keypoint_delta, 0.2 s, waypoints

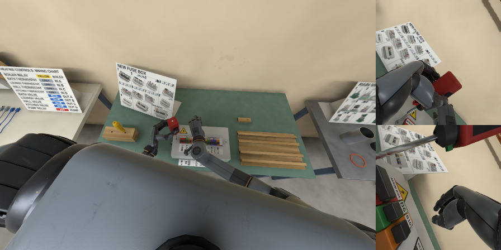R 56 671 359, 28 66 70, -39 -59 71, 10, tips 17 33 124, 25 60 124, 6 60 125, -13 40 67. L -76 548 273, 89 0 45, 45 1 -89, 36, tips 19 -18 124, 26 -70 124, 6 -70 125, -15 -69 121. Base. Head 17 63. Camera 1627, 0 89 46, 100 0 0

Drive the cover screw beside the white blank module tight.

R500500501502503496498498503t500500500i500500500r500500499 L499505500493501512507502485t503460486i499522493m500512496r500506499 B500500500
